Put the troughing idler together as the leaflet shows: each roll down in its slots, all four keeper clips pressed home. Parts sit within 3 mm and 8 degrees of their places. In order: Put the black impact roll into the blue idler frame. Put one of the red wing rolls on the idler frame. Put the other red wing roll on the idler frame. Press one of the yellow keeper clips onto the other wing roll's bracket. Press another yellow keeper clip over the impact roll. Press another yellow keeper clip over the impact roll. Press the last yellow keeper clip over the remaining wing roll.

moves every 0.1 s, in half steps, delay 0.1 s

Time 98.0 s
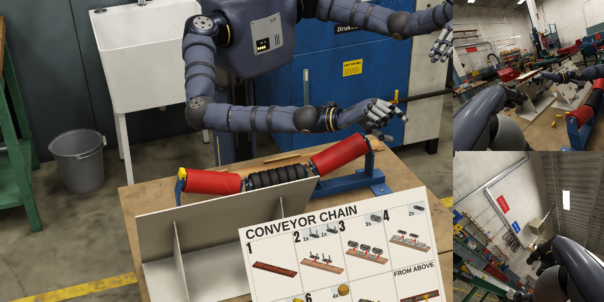C532 R583702577577541452541409488030t515515624i515579626m506543574r490540566l478539560e462709633 L625687651445578471527550582096t515512623i521394624m504394625r487393622l472396602e623700742

R468522435500532496500e504476494
R467518441498528498500e504480494
R467514449498524500500e502484496
R471512459498520500500e502488498
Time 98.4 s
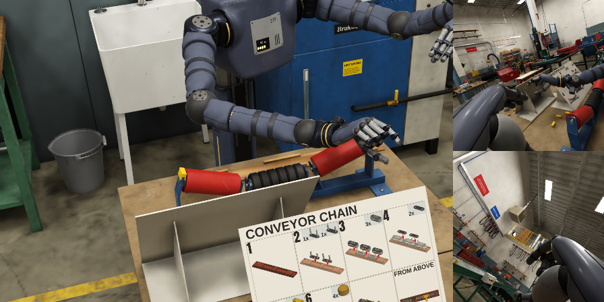C532 R575707562566538435534408481030t515515624i515579626m506543574r490540566l478539560e463705631 L624687651445578471527550582096t515512623i521394624m504394625r487393622l472396602e623700742

R477508471498516500500
R484504482498512500500e502492498
R492502492
hold
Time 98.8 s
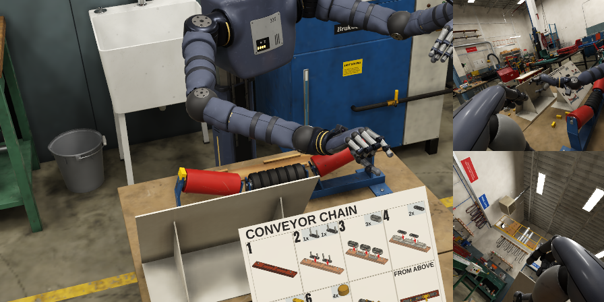C532 R570709556559537428532408478030t515515624i515579626m506543574r490540566l478539560e463703631 L624687651445578471527550582096t515512623i521394624m504394625r487393622l472396602e623700742

hold
hold
R498502502502502504500
R494506504506504506500
R490508508512508508500
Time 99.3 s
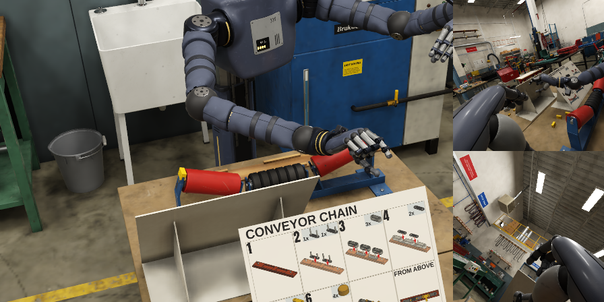C532 R570709556557539428533409477030t515515624i515579626m506543574r490540566l478539560e462702631 L624687651445578471527550582096t515512623i521394624m504394625r487393622l472396602e623700742

R486512510514510510500
R482514512518512514500
R478520517522516515500
R478522517522516517500
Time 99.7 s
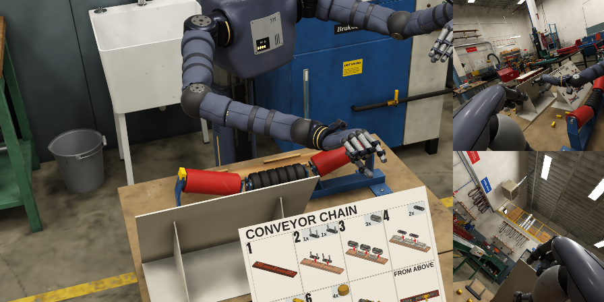C532 R566713558547553429538415463030t515515624i515579626m506543574r490540566l478539560e459697630 L624687651445578471527550582096t515512623i521394624m504394625r487393622l472396602e623700742

R478524517524516517500
R478524515524516517500
R478524515524516517500e504466496
R480522514524516517500
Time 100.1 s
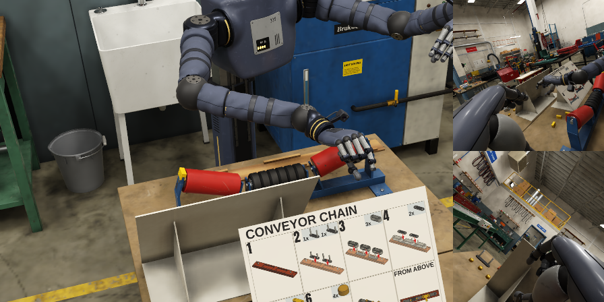C532 R561719562531570436542429444030t515515624i515579626m506543574r490540566l478539560e458691629 L624687651445578471527550582096t515512623i521394624m504394625r487393622l472396602e623700742

R480520514524516515500
R480520514524516515500
R476522515524516517500
R476522513522516517500
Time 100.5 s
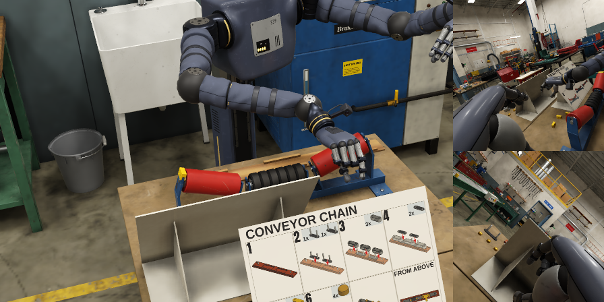C532 R555724566514584447542446427030t515515624i515579626m506543574r490540566l478539560e460686629 L624687651445578471527550582096t515512623i521394624m504394625r487393622l472396602e623700742

R478524513522514517500
R480524514524516517500
R480524514524516517500e522486501
R480526512522514515500
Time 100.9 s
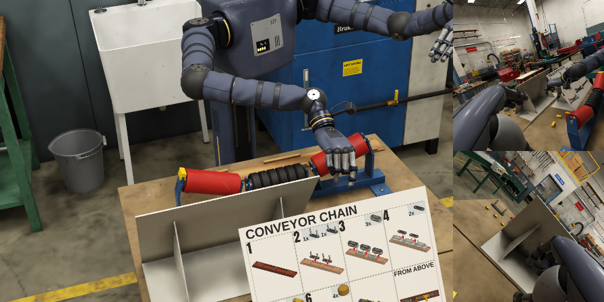C532 R550730569497593462538466414030t515515624i515579626m506543574r490540566l478539560e464684629 L624687651445578471527550582096t515512623i521394624m504394625r487393622l472396602e623700742

R478528513522514515500
R476538513522512515500
R478548511520510512500
R476556507518506508500
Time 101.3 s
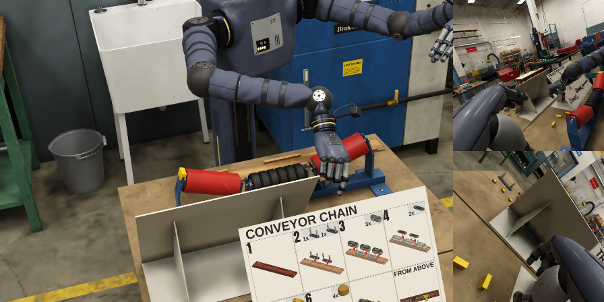C532 R544738573484596479532485407030t515515624i515579626m506543574r490540566l478539560e467686629 L624687651445578471527550582096t515512623i521394624m504394625r487393622l472396602e623700742

R474556505514502506500
R476550503512500504500e492514500
R480544502510500504500
R488534500506500502500
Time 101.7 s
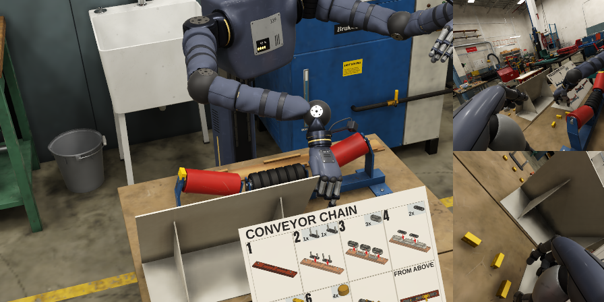C532 R539750574480597490531497405030t515515624i515579626m506543574r490540566l478539560e466689629 L624687651445578471527550582096t515512623i521394624m504394625r487393622l472396602e623699743

R494524502504500502500
R498510500
hold
hold
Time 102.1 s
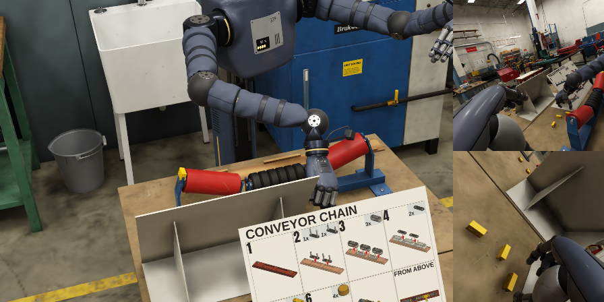C532 R538754574478597493531500405030t515515624i515579626m506543574r490540566l478539560e466691629 L625687651445578471527550582096t515512623i521394624m504394625r487393622l472396602e623700743

hold
R498506500
R498514500500500502500
R498522498498500506500
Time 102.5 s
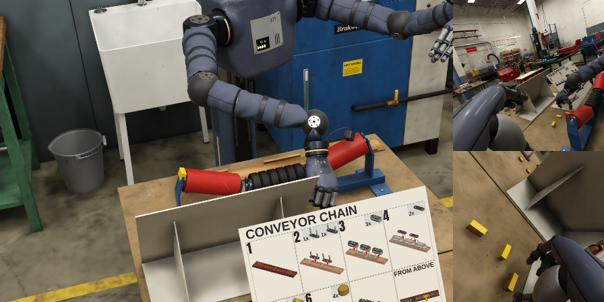C532 R537756574478597493531500405030t515515624i515579626m506543574r490540566l478539560e466692630 L624687651445578471527550582096t515512623i521394624m504394625r487393622l472396602e623700743

R498528498498500506500
R494530498498500504500
R492530498498500504500
R492526498
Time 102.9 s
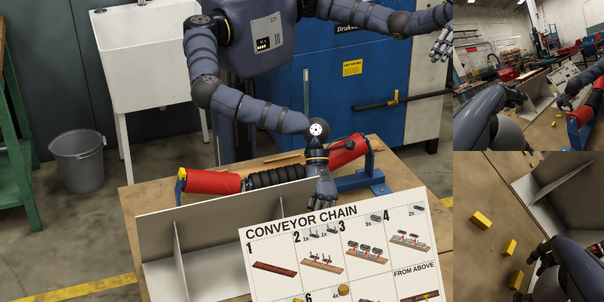C532 R536762574474596492531500405030t515515624i515579626m506543574r490540566l478539560e468695630 L624687651445578471527550582096t515512623i521394624m504394625r487393622l472396602e623700743

R494522498
R496516498
R496512498
hold
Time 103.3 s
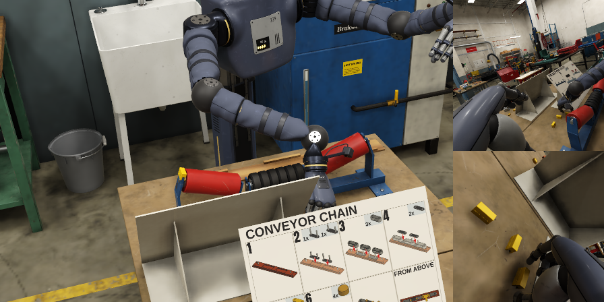C532 R535766573473596491531500405030t515515624i515579626m506543574r490540566l478539560e468697630 L624687651445578471527550582096t515512623i521394624m504394625r487393622l472396602e623700743

hold
R500500500
Re502492498
hold
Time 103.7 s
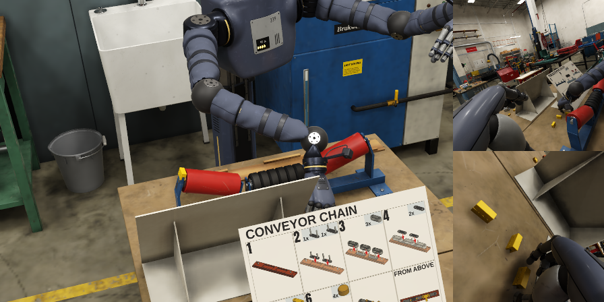C532 R535767573474596491531500405030t515515624i515579626m506543574r490540566l478539560e468696630 L624687651445578471527550582096t515512623i521394624m504394625r487393622l472396602e623700742

hold
R500496502
R498496504
hold
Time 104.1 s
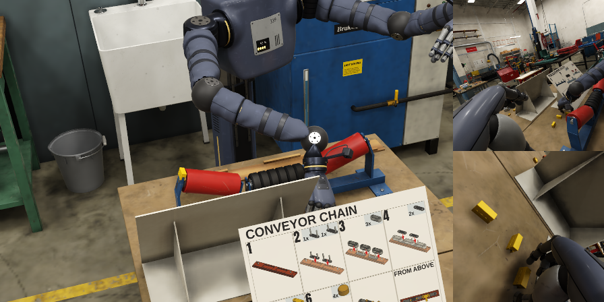C532 R535766574474596491531500405030t515515624i515579626m506543574r490540566l478539560e468696630 L624687651445578471527550582096t515512623i521394624m504394625r487393622l472396602e623700742

R500498500
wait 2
Rt500504500i500495499
Rt500505500i500494499
hold
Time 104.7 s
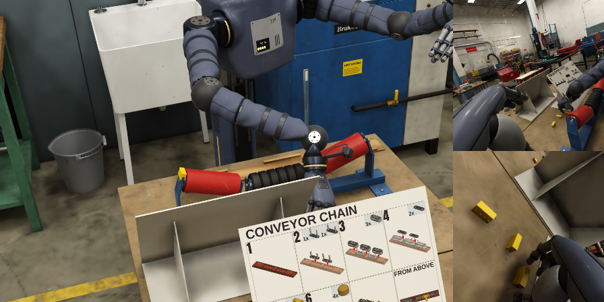C532 R535766574474596491531500405027t515517624i515576625m506543574r490540566l478539560e468695630 L624687651445578471527550582096t515512623i521394624m504394625r487393622l472396602e623700742

Rt500504500i500496500
Rt500504500i500496500
Rt500504500
Rt500504500i500496500
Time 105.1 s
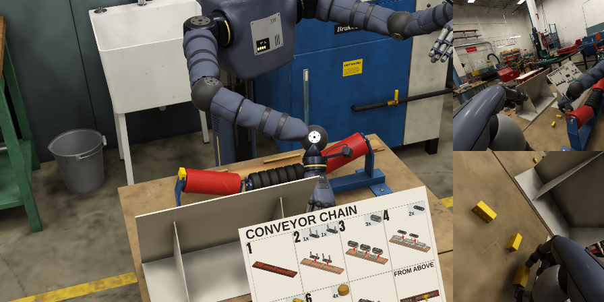C532 R535766574474596491531500405019t515522624i516570625m506543574r490540566l478539560e468695630 L624687651445578471527550582096t515512623i521394624m504394625r487393622l472396602e623700742

Rt500504500
Rt500501500i500499500
Rt500505499i500495499l501500499
Rt501512497i501489497m500500497r500500497l501500497
Rt501517495i502484495
Ri502485496m500500497r500500497l501500497
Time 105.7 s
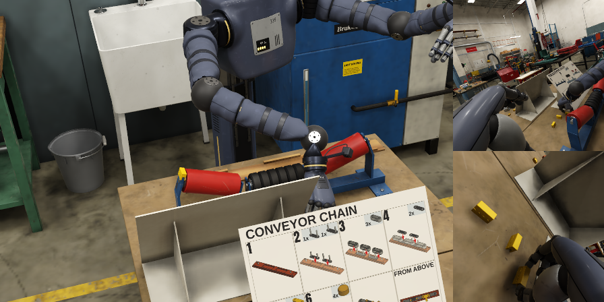C532 R535766574474596491531500405015t515526624i515568625m506543572r490540564l479539558e468695630 L624687651445578471527550582096t515512623i521394624m504394625r487393622l472396602e623700742

R500498500t501516496i502484496m500500497r500500497l501501497
R502490502m500500497
R506478504m500500497r500500497l500500498
R510466506m500500497r500501497l500500498
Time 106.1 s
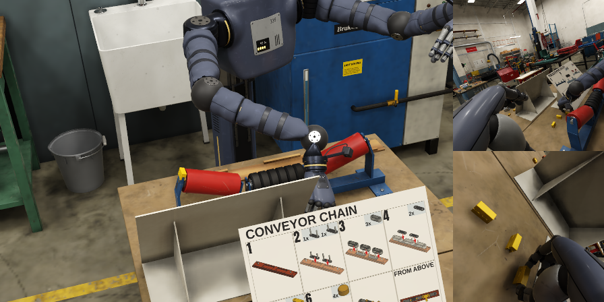C532 R535764574474596491531500405014t515526624i515568625m507543568r490540561l480540555e468695630 L624687651445578471527550582096t515512623i521394624m504394625r487393622l472396602e623700742

R512456506
R516444506m500500497r500501498l500501498
R514436508
R504432514
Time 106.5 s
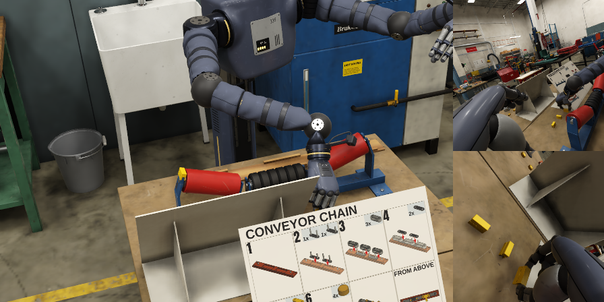C532 R538754575474596491531500405014t515526624i515568625m507543565r490541558l479540552e468690630 L624687651445578471527550582096t515512623i521394624m504394625r487393622l472396602e623700742

R490432520m500501499r500501499l500501499e480462496
R479434525
R471438527
R469442529502502500500m500501499r499501499l500501499
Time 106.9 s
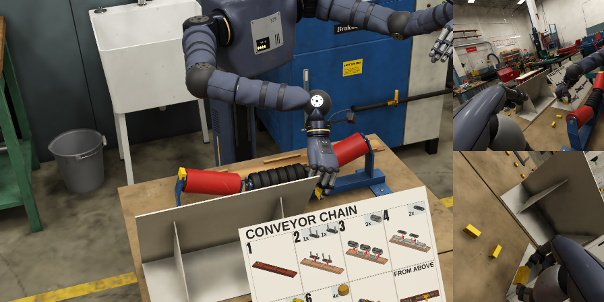C532 R536739580474596491531500405015t515526624i515568625m507544563r490542557l479541551e462682629 L624687651445578471527550582096t515512623i521394624m504394625r487393622l472396602e623700742

R469442529
R465448527
R457460525500502502500
R447478523e448484507
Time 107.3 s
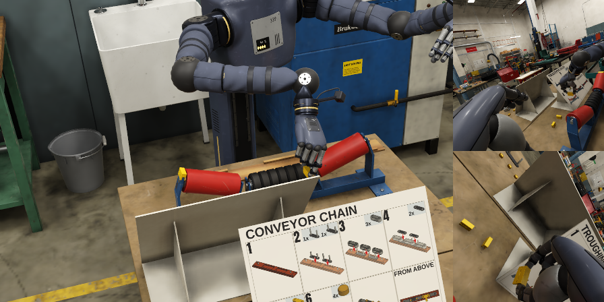C532 R528727586474596492530500405015t515526624i515568625m507545563r490542556l478542551e452678630 L625687651445578471527550582096t515512623i521394624m504394625r487393622l472396602e623700742

R438492521500502500500
R432500520502502500500
R428502520502502500500
R428504520
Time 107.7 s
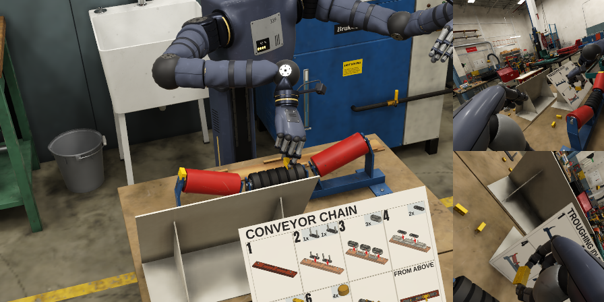C532 R514725591474596492529500404015t515526624i515568625m507545563r490542556l478542550e437678632 L624687651445578471527550582096t515512623i521394624m504394625r487393622l472396602e623700742

R428506520500502500500
R430508520500504502500
R434512518
R448520515
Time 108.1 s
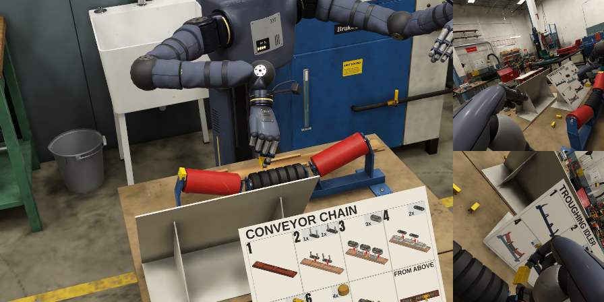C532 R498727595473596492527499404015t515526624i515568625m507545563r490542556l478542550e423680638 L624687651445578471527550582096t515512623i521394624m504394625r487393622l472396602e623700742

R464526513
R480530508
R490532504e488502506
R496526502
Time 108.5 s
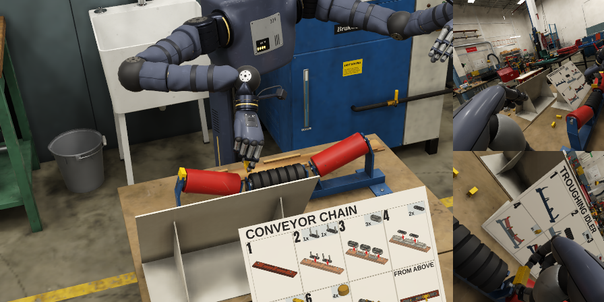C532 R491733598473596492527500404015t515526624i515568625m507545563r490542556l478542551e418682641 L624687651445578471527550582096t515512623i521394624m504394625r487393622l472396602e623700742

R498518500
R500512500
R500504500
hold
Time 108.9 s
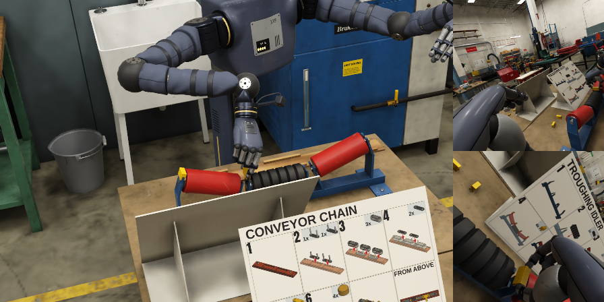C532 R491737598473596492527500404015t515526624i515568625m507545563r490542556l478542550e418683641 L624687651445578471527550582096t515512623i521394624m504394625r487393622l472396602e623700742

hold
R500502502
R502504502498500502500
R500506502
R500508502
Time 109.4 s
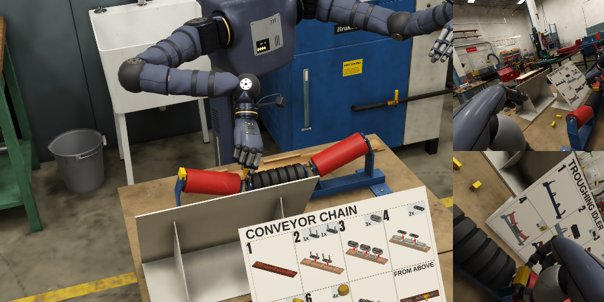C532 R491737598472596492527499404015t515526624i515568625m507545563r490542556l478542551e418683640 L624687651445578471527550582096t515512623i521394624m504394625r487393622l472396602e623700742

R500508500
R500506498
R500506500
hold
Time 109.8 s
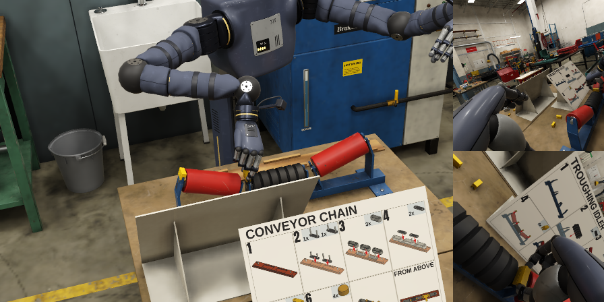C532 R491739598472596492527499404015t515526624i515568625m507545563r490542556l478542550e418683640 L624687651445578471527550582096t515512623i521394624m504394625r487393622l472396602e623700742

R502502500
hold
R500500500
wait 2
R498500500
R498502500
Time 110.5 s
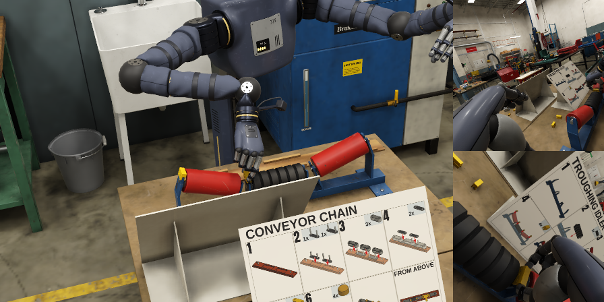C532 R491740598472596492527499404015t515526624i515568625m507545563r490542556l478542550e419683640 L624687651445578471527550582096t515512623i521394624m504394625r487393622l472396602e623700742

hold
R500504502
R500506502
R500508500
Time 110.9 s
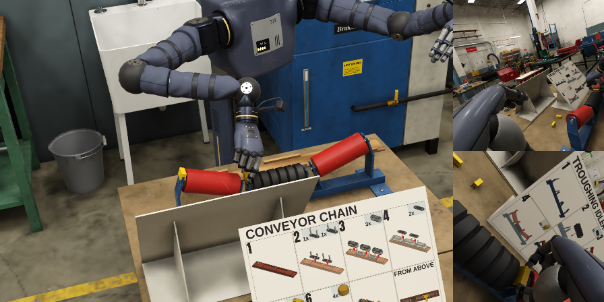C532 R491740598472596492527499404015t515526624i515568625m507545563r490542556l478542550e418684640 L624687651445578471527550582096t515512623i521394624m504394625r487393622l472396602e623700742

R500508500
R500506500
R500504500498498500500
hold
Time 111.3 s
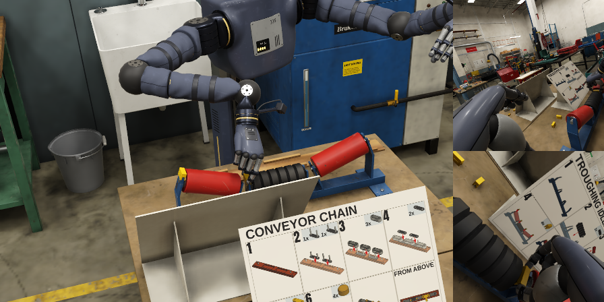C532 R491742598472596491527499404015t515526624i515568625m507545563r490542556l478542550e418684640 L624687651445578471527550582096t515512623i521394624m504394625r487393622l472396602e623700742

R500500500500500500500
R500500500
hold
hold
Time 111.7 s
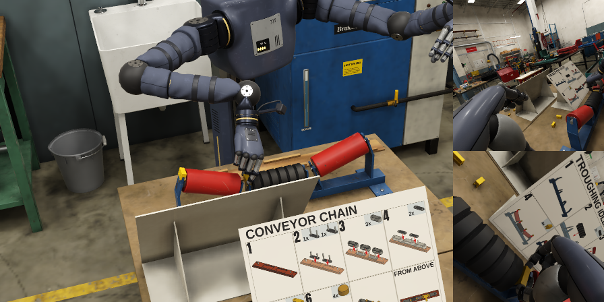C532 R491742598472596491527499404015t515526624i515568625m507545563r490542556l478542551e419684640 L624687651445578471527550582096t515512623i521394624m504394625r487393622l472396602e623700742

R500502500
R500506500
R500508500
R500510502
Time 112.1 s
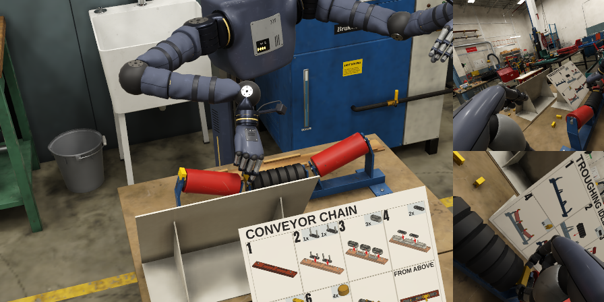C532 R491742598472596491527499404015t515526624i515568625m507545563r490542556l478542550e419684640 L624687651445578471527550582096t515512623i521394624m504394625r487393622l472396602e623700742

hold
hold
R500504500
R500500500
R500496500
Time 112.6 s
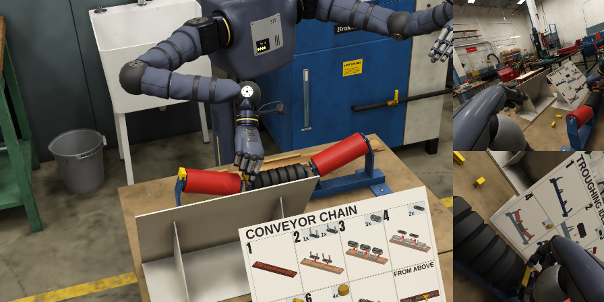C532 R491743598472596491527499404015t514526624i515568625m507545563r490542556l478542550e419684640 L624687651445578471527550582096t515512623i521394624m504394625r487393622l472396602e623700742

R500494500
hold
R500496502
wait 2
Rt501512497i502487496
Rt500504499i500496499
Rt500499500i500501500
Rt500498500i500502500
